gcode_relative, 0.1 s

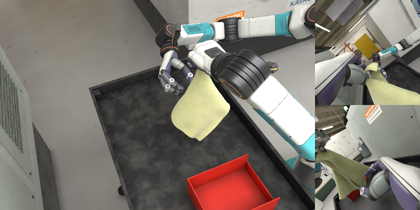R 571 -183 1029, -34 90 -26, 94 35 0, 32, tips 16 24 122, 21 71 123, 4 71 123, -13 71 119, -28 74 108. L 561 -78 1174, 0 -42 -91, 0 91 -42, 0, tips 19 -54 119, 16 -69 122, 6 -37 83, -8 -29 64, -17 -31 57. Camera 853 438 1698, -19 -64 -74, -93 36 -8

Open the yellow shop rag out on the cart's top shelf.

T1 G91 G1 X-3.4 Y2.9 Z-2.2 A0.0 B0.0 C-2.5 S22.5
T1 M100 (middle) 0.0 -1.4 -0.5
